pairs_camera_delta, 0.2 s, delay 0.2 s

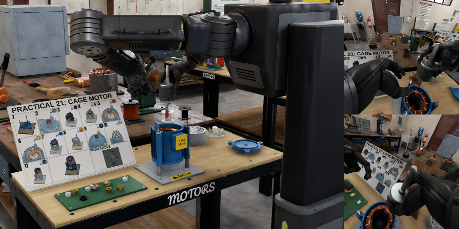R -17 -93 1636, -27 96 -8, -77 -17 62, 52, tips 12 7 105, 19 71 106, 4 72 105, -9 36 47, -18 35 43. L -77 -74 1545, 55 55 62, 64 21 -74, 30, tips 13 -18 104, 20 -61 105, 5 -60 105, -8 -34 55, -18 -33 50. Base. Camera 1412, -1 -96 -27

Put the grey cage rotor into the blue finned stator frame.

R: position x=+3 y=+48 z=-35 rotation rx=-0.4 ry=-4.1 rz=-1.2 grip=-15 thumb thumb_x=+5 thumb_y=+37 thumb_z=-9 index index_x=-1 index_y=-19 index_z=-2 middle middle_x=+1 middle_y=-17 middle_z=-4 ring ring_x=+0 ring_y=+0 ring_z=+0 little little_x=+0 little_y=+0 little_z=+0 | L: position x=+0 y=+0 z=-1 rotation rx=+0.0 ry=+0.0 rz=+0.0 grip=+1 thumb thumb_x=+0 thumb_y=+0 thumb_z=+0 index index_x=+0 index_y=+0 index_z=+0 middle middle_x=+0 middle_y=+0 middle_z=+0 ring ring_x=+0 ring_y=+0 ring_z=+0 little little_x=+0 little_y=+0 little_z=+0 | base forward=+0 left=+0 turn_left=+0.0
